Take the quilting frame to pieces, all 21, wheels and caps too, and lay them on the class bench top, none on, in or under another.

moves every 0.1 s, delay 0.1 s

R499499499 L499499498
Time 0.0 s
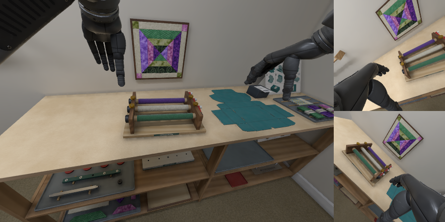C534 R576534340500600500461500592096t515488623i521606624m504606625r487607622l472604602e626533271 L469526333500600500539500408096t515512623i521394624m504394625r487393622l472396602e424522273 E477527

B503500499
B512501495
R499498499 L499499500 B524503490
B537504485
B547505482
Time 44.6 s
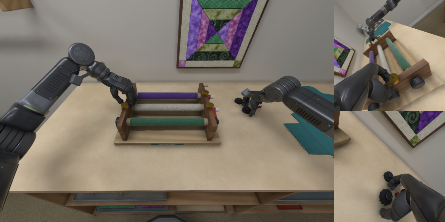C544 R603610368512599499511500599063t515508624i523590625m506583626r490541562l479539557e623565270 L456587352501600500400501498012t514465623i524439626m508438626r490457556l478458550e397567292 E500536

Rt500502500r500500502l500500502 Lm498515493
Ri501501500r500500502 Lt501469485i493524489
Ri500498501r500499502l501499502 Lt501470486m498514494
Ri500492501 Li495523490
Lt505462479m499519490
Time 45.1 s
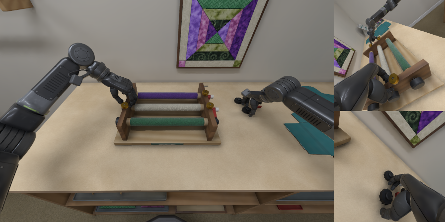C544 R603610368512599499511500599063t515510624i524592625m506583626r490540566l479539559e622565270 L456587351501600500400501498012t513465623i517439626m506438626r490457556l478458550e397567292 E500536

Lt506459476i503525490m499521489
R498499498i500494500 Lt506458475i501526489
R498491498t500506500i500496500m500498499 Li500527488m496520490
R497480498499501501500t501515499i500492500m500492498r500501498l500501498 Lm496519491
R492469499499502511500t502528495i499488500m500485497r500500497l501500497 Lt503461477
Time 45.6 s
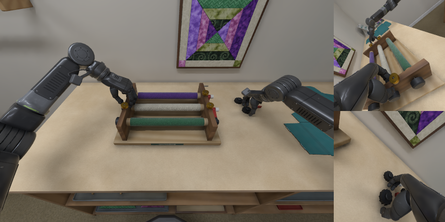C544 R602608367512599499511500599055t515513624i524585625m506582625r490540566l479539560e622565269 L456587351501600500400501498012t515465623i521439626m505438626r490457556l478458550e397567292 E500536

R484465499497503523500t503539488i498479498m500479495l501500497 Li499526488m500522488
R476471499495504536500t499495501i500498500m500500501r500500502l500500502 Lt503462479i499526489m497519491
R469480498494505545500t498488505i501499501m500502503r500500503e499504501
R466486498494506550500i501499501m500503503e499511499 Li500524490
R465487499494507551500t501511498i500491499m500493499r500500499l500500499e498518498 Lt504463479m498520490
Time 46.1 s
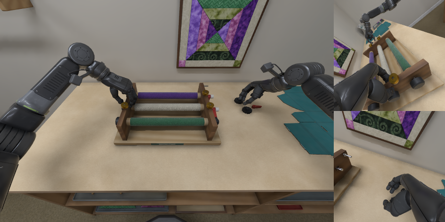C544 R588594367450586492513517598030t515526624i523572626m506570625r490540566l478539560e622564270 L456587351501600500400501498012t513464623i518438626m507438626r490457556l478458550e397567292 E500536

R463488499494507552500t500499500i500498500m500499500r501500500l501500500e497525496 Lt504462479
R461490498494506552500t500497500i500499500m500500501r500500501e496530494 Lt505460477i503525489m500522488
R455493497495506546500r500500501 Lt506459476i504526489m501524486
R451497497496505537500 Li500527488m502525486
R456500497497503523500 Lt505460477i494528487m501523487
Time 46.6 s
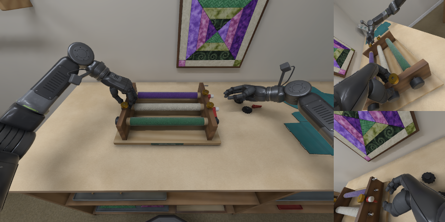C544 R567588366404527494504532595027t515526624i523568625m506568625r490540566l479539560e621575268 L456587351501600500400501498011t513464623i523438626m506438625r490457556l478458550e397567292 E500536

R468500497498501510500 Lt504462479i497526488m498520490
R483499498 Lt504464480i497525489m498519491
R493500498500500500500 Lt503465481
Lt503465482i497524489
Lt505463480i501524490m500521490
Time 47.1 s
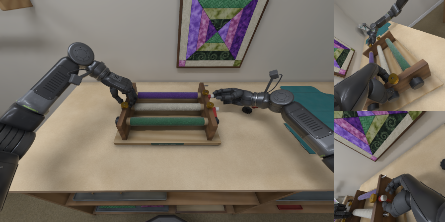C544 R557588366401513496500534594027t515526624i523568625m506568626r490540566l479539560e619582267 L456587351501600500400501498012t512465623i518438626m505438626r490457556l478458550e397567292 E500536

Lt506460477i502525489m499522488
R497499499 Lt506459476i501526489m498522489
R493499498 Lt503461478i496526488m494517492
R489500497t500504500i500495500m500495500 Lt501464481i492525489m495514494
R487500497 Lt501468484i493523490m497515493
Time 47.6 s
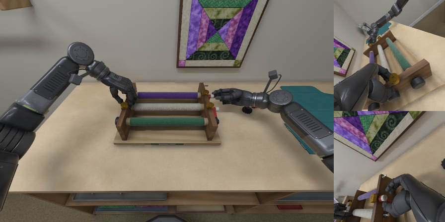C544 R555588365401513496500534594025t515526624i523567625m506567626r490540566l479539560e618582267 L456587351501600500400501497012t514465623i526439626m507438626r490457556l478458550e397567292 E500536

R490500499t500509500i500494500m500494500 Lt502470486i494522491
R495499499t500504500i500495500m500494500 Lm498514493
Rt500503500i500495500m500494500 Li497521491m498515493
Rt500503499i500498499m500498499 Lt503468485i498522491m498516493
Rt501513496i499494498m500495497r500500497l500500498 Lt504465482i497524490m498518492
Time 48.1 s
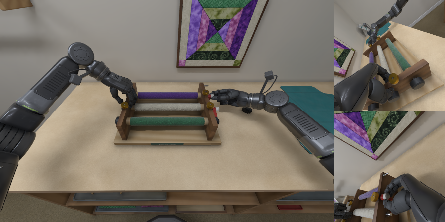C544 R552588365401513496500534594013t515532624i524561626m506558626r490540566l479539560e618582268 L456587351501600500400501498012t513465623i523439626m508438626r490457556l478458550e397567292 E500536

Rt502522492i498490496m500492495 Lt505462480i496526489m498519491
R500499499t502515495i499493497m500496497r500500497l501500497 Lt505463480i497525489
R503499500t502515495i499491497m500496498r500500497l501500497 Lt506460477m497520490
R507499500t503518494i498490497m499495498r500500497 Li497526488m496519490
R510499500t503521492i498489496m499494497r500500497l500500498 Lt504463480i494526488m497518491
